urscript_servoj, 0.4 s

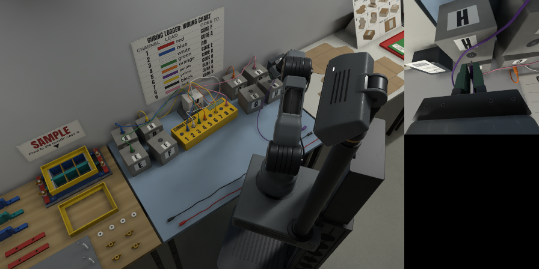R joints 83 49 79 36 35 -70, 200 -604 151, 38 -32 -87, 64 77 0, 10. Torso joints 549. Base. Camera 79 667 1242, 24 -57 -78, -94 -34 -4
servoj([1.4463, 0.8519, 1.3779, 0.6370, 0.6099, -1.2260])
rq_move(228)
set_torso([0.549])
set_base([0.000, 0.000, 0.0000])

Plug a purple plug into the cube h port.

servoj([1.4450, 0.8542, 1.3776, 0.6381, 0.6077, -1.2265])
rq_move(255)
set_base([0.000, 0.000, -0.0003])
